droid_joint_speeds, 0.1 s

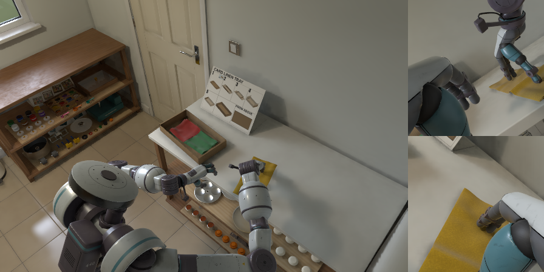R joints 99 39 -62 96 48 -71 38, 872 -126 819, 2 1 -100, 97 23 2, 119, tips 22 -9 152, 30 130 154, 6 131 154. L joints 77 36 -59 136 -6 -87 64, 673 22 873, 55 -6 -83, -83 8 -56, 61, tips 21 -17 153, 30 -99 155, 6 -99 154. Torso joints 308. Base. Camera -57 -802 2293, 47 53 -71, 71 -70 -6

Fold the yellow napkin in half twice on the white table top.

[-0.01, -0.01, 0.01, 0.04, -0.14, -0.11, 0.23, 0.01, 0.000, 0.000, 0.000, 0.000, 0.000, 0.000, 0.000, 0.000, 0.000, 0.00, 0.00, 0.00, 0.00, 0.00, 0.00, 0.00, 0.48, 0.000, 0.000, 0.000, 0.000, 0.000, 0.000, 0.000, 0.000, 0.000, 0.000, 0.000, 0.000, 0.00]
